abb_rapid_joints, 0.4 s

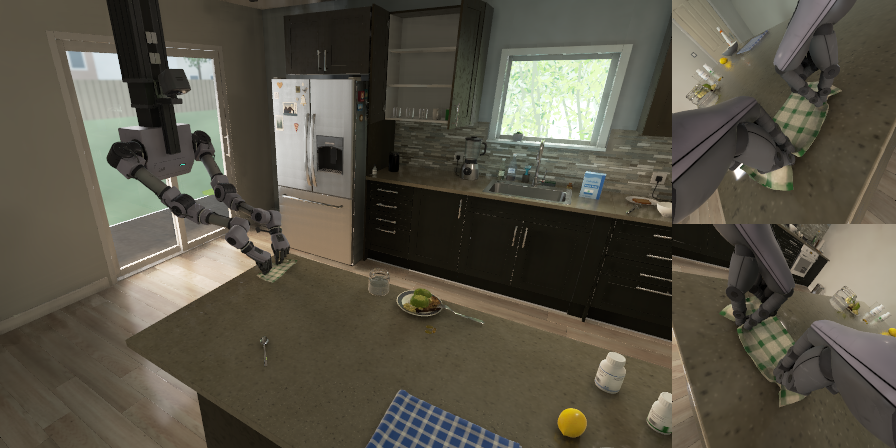R joints 42 -16 38 7 -47 -26, 669 -39 15, 0 6 -100, 86 51 3, 0, tips 14 45 123, 21 50 125, 5 48 125, -12 41 57, -27 38 53. L joints 41 -14 42 10 -49 -28, 668 62 16, -1 -6 -100, -86 51 -3, 0, tips 14 -37 125, 20 -48 125, 5 -47 125, -12 -42 56, -27 -39 52. Torso joints 614. Base. Camera 1689 -1182 852, -45 81 -37, 87 49 0
T_ROB_R: MoveAbsJ [42.0,-15.8,38.2,7.2,-46.5,-26.2], vmax, fine, tool0;
T_ROB_R: g_MoveTo 0.0;
T_ROB_R: Set_thumb [13.5,44.7,123.1];
T_ROB_R: Set_index [20.6,49.8,125.5];
T_ROB_R: Set_middle [5.0,48.0,124.7];
T_ROB_R: Set_ring [-11.6,41.3,57.4];
T_ROB_R: Set_little [-27.3,38.0,53.3];
T_ROB_L: MoveAbsJ [40.7,-13.7,41.8,9.6,-49.2,-28.0], vmax, fine, tool0;
T_ROB_L: g_MoveTo 0.0;
T_ROB_L: Set_thumb [14.0,-36.6,125.4];
T_ROB_L: Set_index [20.4,-47.7,124.7];
T_ROB_L: Set_middle [5.0,-47.2,124.7];
T_ROB_L: Set_ring [-11.7,-41.9,56.3];
T_ROB_L: Set_little [-27.4,-38.8,51.9];
Set_torso [614.4];
Set_base [0.0,0.0,0.0];

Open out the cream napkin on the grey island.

T_ROB_R: MoveAbsJ [41.9,-15.8,38.5,7.1,-46.9,-26.2], vmax, fine, tool0;
T_ROB_R: Set_thumb [18.3,70.7,110.1];
T_ROB_R: Set_index [18.7,32.5,117.6];
T_ROB_R: Set_middle [5.0,35.1,116.9];
T_ROB_R: Set_ring [-11.6,42.3,55.9];
T_ROB_R: Set_little [-27.5,40.2,50.5];
T_ROB_L: MoveAbsJ [40.5,-13.7,42.1,9.5,-49.5,-28.0], vmax, fine, tool0;
T_ROB_L: Set_thumb [19.3,-71.4,109.6];
T_ROB_L: Set_index [19.4,-31.5,117.5];
T_ROB_L: Set_middle [5.0,-33.9,116.6];
T_ROB_L: Set_ring [-11.6,-42.2,56.1];
T_ROB_L: Set_little [-27.5,-39.9,50.9];
Set_base [0.1,-0.1,0.0];
